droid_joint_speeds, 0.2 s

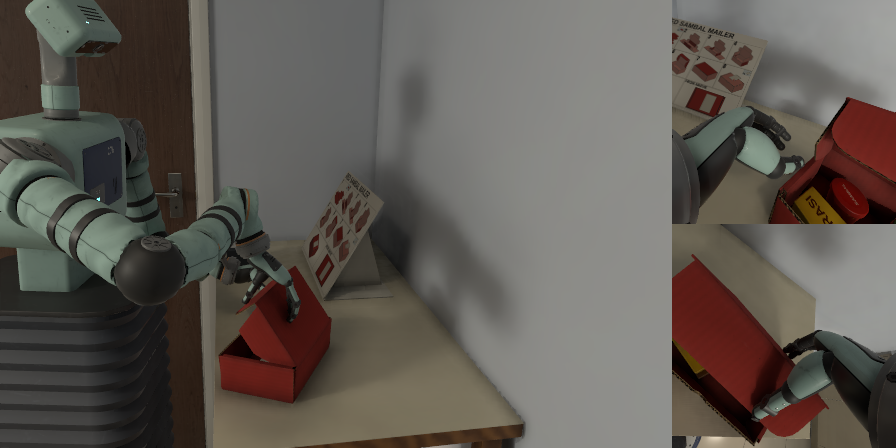R joints 62 45 -63 118 89 -118 132, 417 -109 151, -22 6 -97, 95 -22 -23, 81, tips 13 -7 104, 18 86 105, 4 86 105. L joints 5 21 -47 118 -25 -72 150, 427 70 103, 69 -56 -46, -67 -74 -12, 25, tips 16 -20 104, 17 -60 105, 1 -56 105. Torso joints 331. Base. Camera 529 -1098 610, 1 96 -28, 100 0 3

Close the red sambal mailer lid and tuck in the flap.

[-0.01, 0.00, 0.00, -0.01, -0.01, 0.01, -0.01, 0.00, 0.000, 0.000, 0.000, 0.000, 0.000, 0.000, 0.000, 0.000, 0.000, 0.19, 0.31, 0.31, 0.00, 0.43, 0.17, -0.11, 0.63, -0.004, -0.006, -0.001, 0.005, 0.008, 0.003, 0.000, 0.000, 0.000, 0.001, 0.000, 0.000, 0.00]
